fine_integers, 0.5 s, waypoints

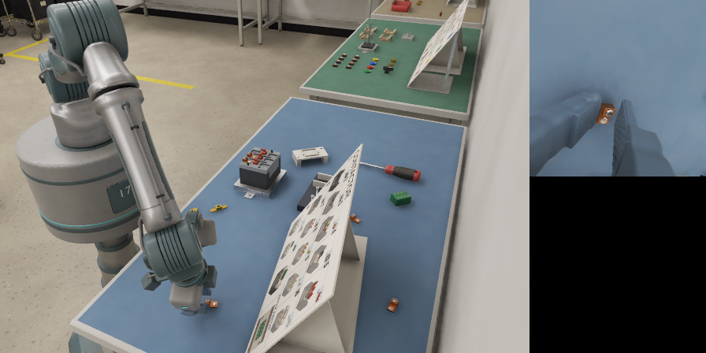R 562 -182 36, -18 35 -92, -41 82 40, 19. Base. Camera 993 -595 732, -45 69 -57, 84 54 -2
56151,-18228,3632,6881,-29044,-6026,1915,0,0,0

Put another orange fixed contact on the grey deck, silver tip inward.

55996,-17489,1567,7044,-29055,-6077,1915,5,-11,-1
